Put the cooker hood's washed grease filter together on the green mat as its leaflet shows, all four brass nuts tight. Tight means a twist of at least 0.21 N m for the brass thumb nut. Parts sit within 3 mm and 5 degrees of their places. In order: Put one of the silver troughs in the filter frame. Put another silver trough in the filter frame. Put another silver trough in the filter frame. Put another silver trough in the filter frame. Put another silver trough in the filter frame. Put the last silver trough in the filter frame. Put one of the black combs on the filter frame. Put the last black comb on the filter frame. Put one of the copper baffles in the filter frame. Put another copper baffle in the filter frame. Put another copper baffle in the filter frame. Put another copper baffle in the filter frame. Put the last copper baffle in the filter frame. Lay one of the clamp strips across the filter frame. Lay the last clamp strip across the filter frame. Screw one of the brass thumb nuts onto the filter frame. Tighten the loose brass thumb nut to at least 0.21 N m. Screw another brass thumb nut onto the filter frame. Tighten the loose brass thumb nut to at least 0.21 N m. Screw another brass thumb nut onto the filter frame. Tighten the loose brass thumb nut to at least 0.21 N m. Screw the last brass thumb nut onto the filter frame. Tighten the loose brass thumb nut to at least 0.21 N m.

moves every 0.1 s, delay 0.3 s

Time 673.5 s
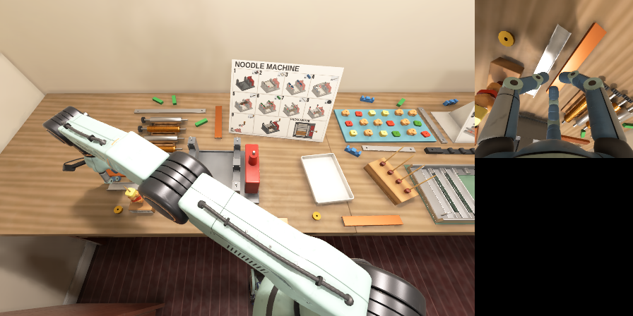C557 R396654334496600502498498600020t500482646i515509646m485509647e475581292 E500557

R501520500
R500515500
R500510500
R500505501
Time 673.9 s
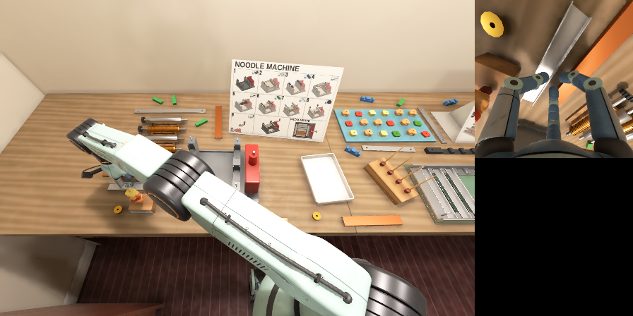C557 R401666335500600500497500600020t500482646i515509646m485509647e475584293 E500557

hold
Rt500499501
hold
Rt500503501i496498500m505498500
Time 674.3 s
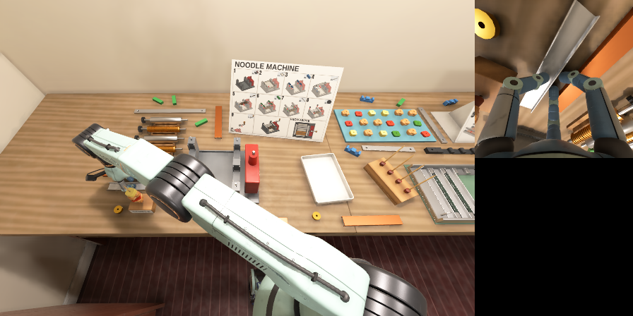C557 R401670335499600499497501600019t500483646i515509646m485509647e474587294 E500557

hold
Rt500504500i496498500m505497500
R500505501t500505500i496497500m503498500
Rt500507497i492495496m509495495
Rt500518490i478487483m524486482
